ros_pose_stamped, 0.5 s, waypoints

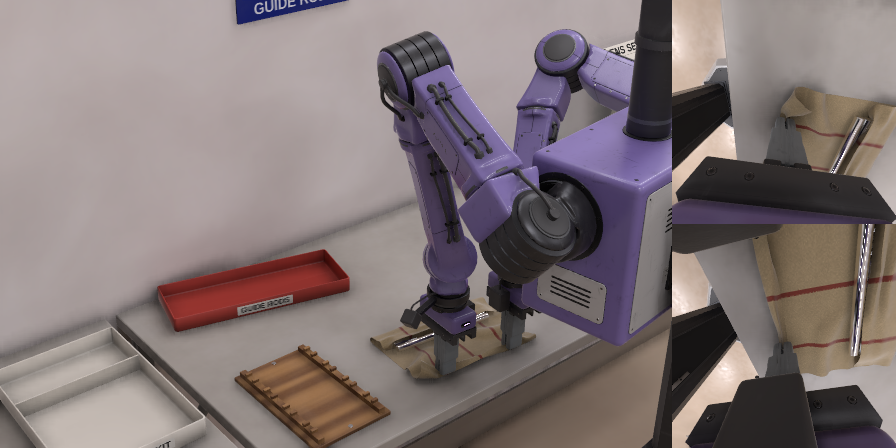R 263 -17 818, 0 0 -100, 97 -22 0, 2. L 297 122 819, 0 0 -100, 98 -22 0, 2. Base. Camera -582 1209 1815, 64 -61 -46, -70 -72 -2
right_pose: {position: {x: 0.2631, y: -0.0171, z: 0.8181}, orientation: {x: 0.783, y: 0.622, z: 0.002, w: 0.002}}
right_gripper: {position: 0.0018}
left_pose: {position: {x: 0.2967, y: 0.1221, z: 0.8187}, orientation: {x: 0.782, y: 0.624, z: 0.000, w: 0.003}}
left_gripper: {position: 0.0016}
base: {forward: 0.0000, left: 0.0000, turn_left: 0.000}

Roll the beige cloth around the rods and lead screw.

right_pose: {position: {x: 0.2560, y: -0.0158, z: 0.8161}, orientation: {x: 0.784, y: 0.621, z: 0.001, w: 0.002}}
right_gripper: {position: 0.0168}
left_pose: {position: {x: 0.2882, y: 0.1248, z: 0.8167}, orientation: {x: 0.787, y: 0.617, z: 0.000, w: 0.003}}
left_gripper: {position: 0.0057}
base: {forward: 0.0004, left: 0.0000, turn_left: 0.000}
